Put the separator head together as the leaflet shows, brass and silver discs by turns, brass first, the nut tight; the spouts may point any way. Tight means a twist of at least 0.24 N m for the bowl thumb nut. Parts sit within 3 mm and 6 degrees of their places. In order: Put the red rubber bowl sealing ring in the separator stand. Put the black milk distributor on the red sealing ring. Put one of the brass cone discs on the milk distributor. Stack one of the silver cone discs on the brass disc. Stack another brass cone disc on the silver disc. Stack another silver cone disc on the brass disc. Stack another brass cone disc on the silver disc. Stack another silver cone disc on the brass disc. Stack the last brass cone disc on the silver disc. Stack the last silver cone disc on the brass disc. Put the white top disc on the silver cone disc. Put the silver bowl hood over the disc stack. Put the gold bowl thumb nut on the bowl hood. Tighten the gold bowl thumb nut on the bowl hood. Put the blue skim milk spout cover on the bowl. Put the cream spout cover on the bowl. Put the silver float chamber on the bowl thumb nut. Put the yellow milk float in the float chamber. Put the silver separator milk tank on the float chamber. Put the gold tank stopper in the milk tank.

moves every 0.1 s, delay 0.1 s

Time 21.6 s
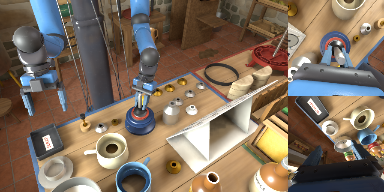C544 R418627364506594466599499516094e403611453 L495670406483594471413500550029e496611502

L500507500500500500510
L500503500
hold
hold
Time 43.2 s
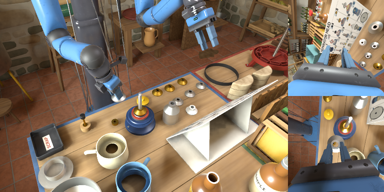C544 R475640401525594522566500424026e410605447 L562601419538577448446564555039e503605501

R536487506500518499500
R538495506500516499500
R535501505500513500500
R525501504500510500500
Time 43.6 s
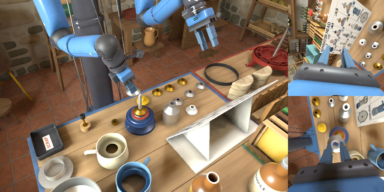C544 R491638404529594516547500412026e415604446 L562601419538577448446564555039e503605501

R514501502500506499500
R506501501
hold
hold
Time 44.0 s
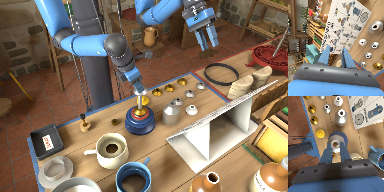C544 R494639405531594515544500410026e416604446 L562601419538577448446564555039e503605501

hold
hold
R499508499
R497516498
R497519499
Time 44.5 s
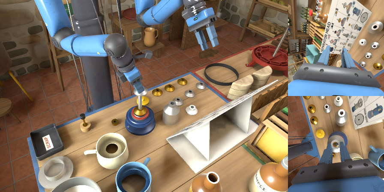C544 R493641404531594515544500410026e415604446 L562601419538577448446564555039e503605501

R499520500
R500525500
R500531500
R500535500
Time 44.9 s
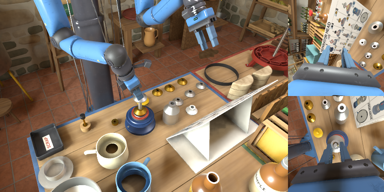C544 R493652404531594515544500410026e414604447 L562601419538577448446564555039e503605501

R499534500
R499526500
R500518500500500500514
R500509500500500500512
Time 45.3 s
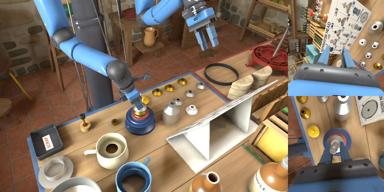C544 R493666404531594515544500410026e414604447 L562601419538577448446564555039e503605501

R500503500
hold
R500500500
hold
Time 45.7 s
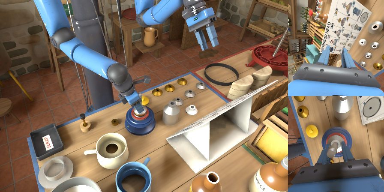C544 R493667404531594515544500410038e414604447 L562601419538577448446564555039e503605501

hold
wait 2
R493490497 L500510509501501503508
R485481493 L499522518503501506500
R474479488499501500500 L498532526504501507500
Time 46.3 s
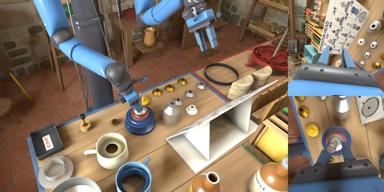C544 R488662402531594515544500410038e413605448 L562607424533580450443559557039e501605504

R465480484498502501500 L498539532505501509500
R461481479496505501500 L498542535505501510500
R460483476494509502500 L498542534505501510500
R462485475492512502500 L498542534506501510500
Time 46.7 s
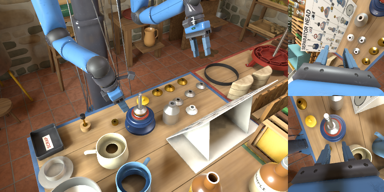C544 R473654393531595507537495407038e406606452 L561624438521587455437547562047e494606513

R464486475490513503500 L499542534506501510500
R464486475490513504500 L499542534505501510500
R464486476490514504500 L499541534505501510500
R463486476490514505500 L498542534506502511500
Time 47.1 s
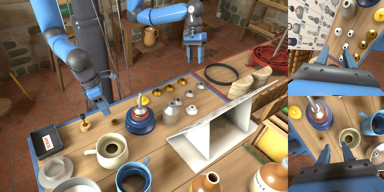C544 R455647381525596485515480403038e402606457 L560645455504593462432530566047e489606515

R464487476490513505500 L498541534506502511500
R469488479491512505500 L498541534506501510500
R475490483493510504500 L499541534506501510500
R483494489496506503500 L499540534505501510500
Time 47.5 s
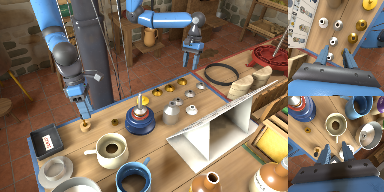C544 R443642372516594470501470405038e401606460 L559664470487594470430513570047e490606514

R491497494498503502500 L498540533505501509500
R496498497499502501500 L498536528505501508500
L499531521504501506500
L500521512502500503500
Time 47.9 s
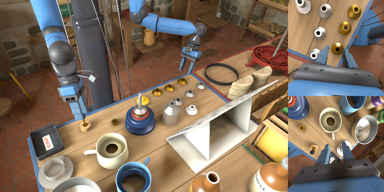C544 R441642371514594469499469405038e401606460 L558678480477594475430502571047e496606512

L500512505501500501500
L500505502
L500501501501500500500
L500500500
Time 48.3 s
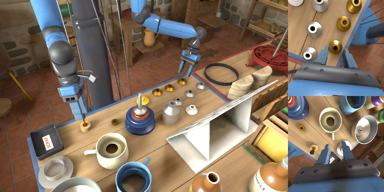C544 R441642371514594469499469405038e401606460 L558681482475594476430500571047e497606512

hold
hold
R500500500 L500511500
L500521500
L500520500
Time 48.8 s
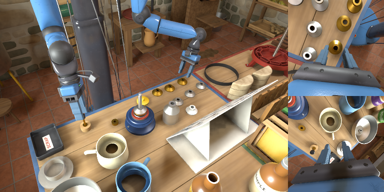C544 R441642371514594469500469405038e401606460 L558686482475594476430500571047e498606511

L500515500500500500460
L500509500500500500460
L500504500500500500460
hold
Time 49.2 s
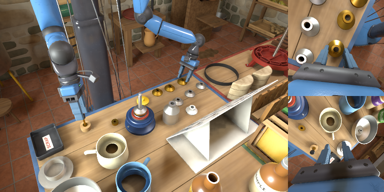C544 R441642371514594469500469405038e401606460 L558691482475594476430500571033e500606511

L500500501500500499468
hold
hold
hold
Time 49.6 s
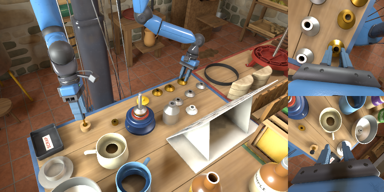C544 R441642371514594469499469405038e401606460 L559690482476594476430500571027e500606511

hold
L499489500
L498476498
L492469490
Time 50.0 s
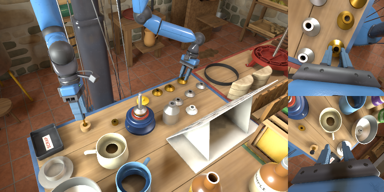C544 R441642371514594469500469405038e401606460 L558685481476594476430500571027e498606512

L483467482500499501500
L476469474
L472473468499499501500
L470475465
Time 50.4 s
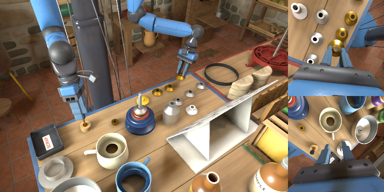C544 R441642371514594469499469405038e401606460 L547671469476594476429500570027e490606514

L469475465499499501500
L470475465499498500500
L470475465
L469475465500499501500
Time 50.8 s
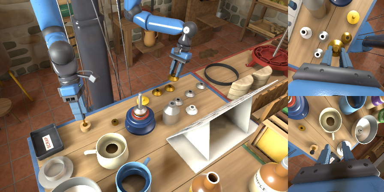C544 R441642371514594469500469405038e401606460 L536661455477594475427501569027e486605519

L469475465500498501500
L470475465
L470475465499499501500
L470474464499499501500
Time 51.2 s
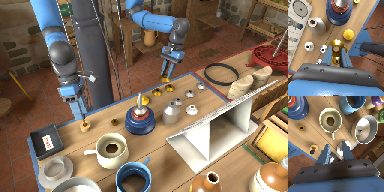C544 R441642371514594469500469405038e401606460 L523650439478594475426500567027e490606519

L469475465499499501500
L469476465500499501500
L469478464500498501500
L468484462
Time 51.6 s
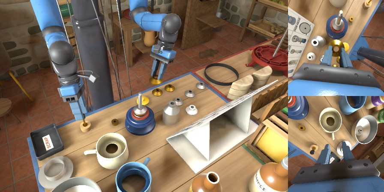C544 R441642371514594469500469405038e401606460 L510640424478594474424500565027e495606511

L467491462
L470496466
L476500472499499500500
L484501481
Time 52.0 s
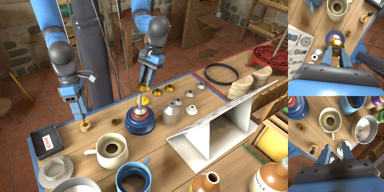C544 R441642371514594469500469405038e401606460 L497638409478594474424500565027e497605500

L491501490
L496500496
hold
hold
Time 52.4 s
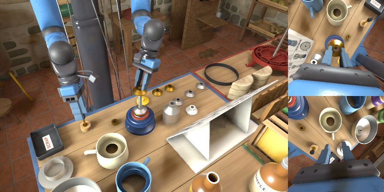C544 R441642371514594469500469405038e401606460 L495638406478594473424501564027e497605498

L499500500
hold
hold
hold
L501507500
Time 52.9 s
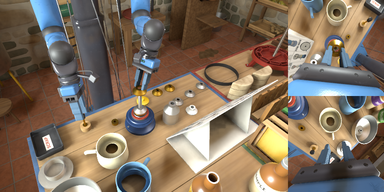C544 R441642371514594469500469405038e401606460 L495638406478594473424501564027e497605498

L501516499
L500519499
L500519500
L500524501
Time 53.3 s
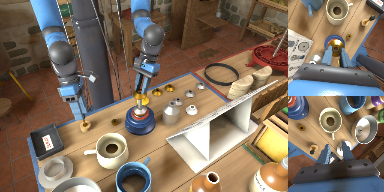C544 R441642371514594469500469405038e401606460 L495645406478594473424500565027e497605499

L500529501
L500532501
L500532500
L500525500
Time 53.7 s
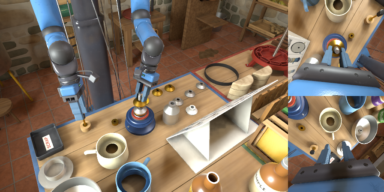C544 R441642371514594469500469405038e401606460 L495659406478594474424500565027e496605500

L500515500500500500514
L500508501500500500512
L500503500
hold
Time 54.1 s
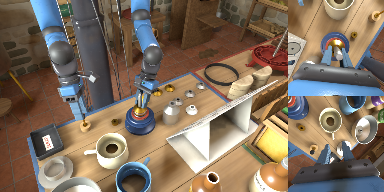C544 R441642371514594469500469405038e401606460 L495665406478594473424500565040e496605500

hold
hold
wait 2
L505490506
L511481513
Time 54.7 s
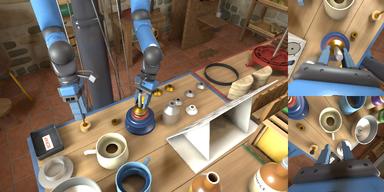C544 R441642371514594469500469405038e401606460 L496663407478594473424500565039e496605501

L520480522
L529485530500500500508
L535496531
L539508528
